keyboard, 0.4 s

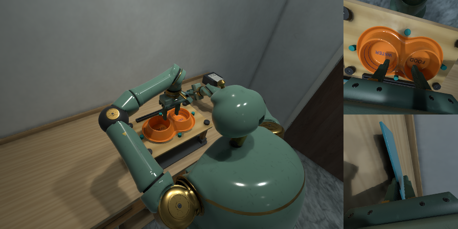R 187 725 1063, -48 57 67, -33 -82 46, 16. L 39 549 609, 0 100 0, -81 0 -58, 58. Base. Camera 772, 5 67 74, 100 -8 0

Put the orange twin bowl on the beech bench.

R> z4 L> f30
